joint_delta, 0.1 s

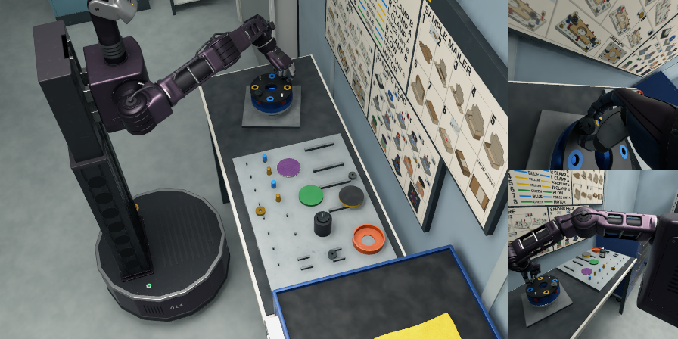R joints 98 -22 -132 47 -86 81 -59, 568 102 120, 1 0 -100, 61 -79 0, 36, tips 12 14 105, 20 62 105, 5 62 105, -8 35 50, -18 34 45. Torso joints 598. Base. Camera 129 -1400 1577, 12 61 -78, 96 -28 -7

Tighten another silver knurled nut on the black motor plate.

R507507501521493488496498t501502500i500501500m500501500r500499504l500500503 B500500500
